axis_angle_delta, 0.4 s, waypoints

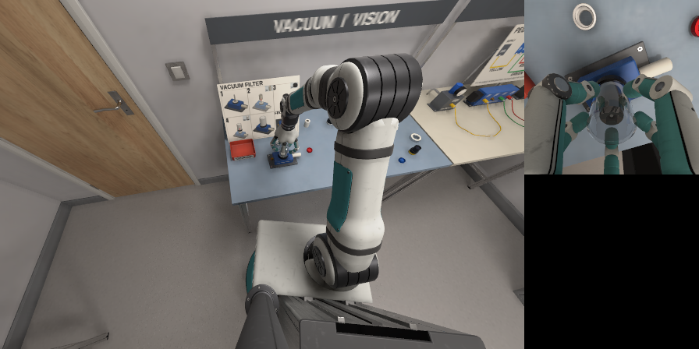R 557 125 100, 0 0 -100, -88 -47 0, 55, tips 0 -35 147, 33 -11 146, 21 29 147, -21 29 147, -34 -11 146. Camera 9 193 785, 50 4 -87, 8 -100 0

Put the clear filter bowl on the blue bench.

position: 0.0 0.0 -0.1; rotation: -0.07 0.06 1.00 0.8; gripper: 4.3; thumb: 0.0 0.5 0.0; index: -0.3 0.1 0.0; middle: -0.5 -0.6 0.0; ring: 0.4 -0.6 0.0; little: 0.5 0.1 0.0
